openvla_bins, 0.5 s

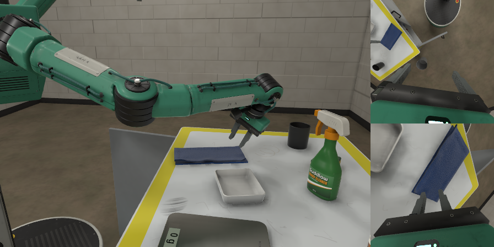R 174 53 900, -27 72 63, -70 -60 38, 33. L -164 -524 1115, 0 95 32, -58 -26 77, 110. Camera 763, 0 -95 -32

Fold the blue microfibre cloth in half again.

106 117 128 95 80 92 100 128 128 128 128 128 128 255
